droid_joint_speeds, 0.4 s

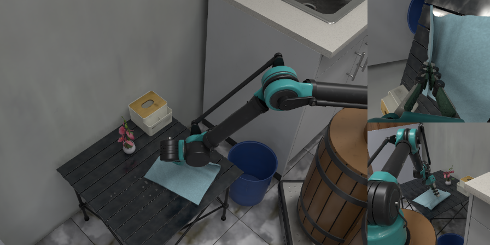R joints -92 82 141 -31 108 28, 314 677 484, 49 -30 -82, -70 43 -58, 3. Camera -718 691 1897, 65 1 -76, 1 -100 0

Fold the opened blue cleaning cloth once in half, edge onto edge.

[-0.03, -0.01, -0.06, 0.16, -0.06, 0.07, 0.96]
